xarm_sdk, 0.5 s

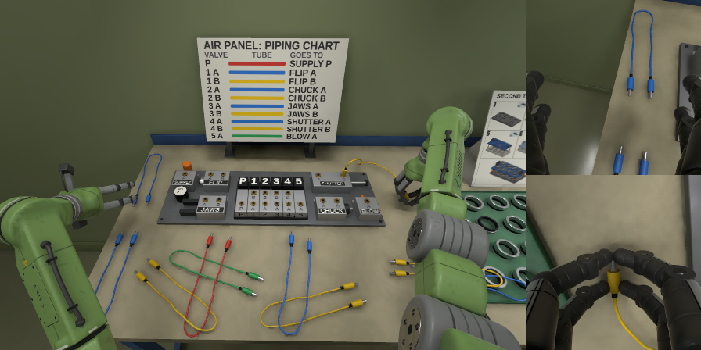R 604 -439 33, -5 0 -100, 26 97 -2, 0, tips 18 -8 145, 18 8 144, -18 12 146, -18 -11 146. L 540 419 120, 75 15 -64, 20 -98 0, 126, tips 18 74 147, 18 -74 147, -18 -74 147, -18 74 147. Base. Head 0 46. Camera 114 -1 637, 70 0 -72, 0 -100 0
right.set_servo_cartesian([604.3, -438.8, 33.2, -179.1, -2.7, 165.0])
right.set_gripper_position(0)
right.move_thumb(18.4, -7.6, 144.7)
right.move_index(18.4, 7.6, 144.4)
right.move_middle(-18.4, 12.2, 146.2)
right.move_ring(-18.4, -11.4, 146.4)
left.set_servo_cartesian([540.0, 419.1, 120.5, -179.7, -49.9, 11.2])
left.set_gripper_position(850)
left.move_thumb(18.4, 73.9, 146.6)
left.move_index(18.4, -74.0, 146.6)
left.move_middle(-18.4, -74.0, 146.6)
left.move_ring(-18.4, 74.0, 146.6)
base.move(0.0, 0.0, 0.0)
head.move(0.0, 45.7)

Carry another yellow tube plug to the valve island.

right.set_servo_cartesian([604.2, -430.3, 34.6, -178.8, -1.7, 145.1])
right.set_gripper_position(2)
right.move_thumb(18.4, -7.7, 144.5)
right.move_index(18.4, 6.4, 144.0)
right.move_middle(-18.4, 5.7, 143.5)
right.move_ring(-18.4, -5.1, 144.2)
left.set_servo_cartesian([540.0, 418.9, 120.5, -179.7, -49.8, 11.2])
left.move_thumb(18.4, 74.0, 146.6)
left.move_index(18.4, -74.1, 146.5)
left.move_middle(-18.4, -74.1, 146.5)
left.move_ring(-18.4, 74.1, 146.5)
base.move(0.2, 0.0, 0.0)
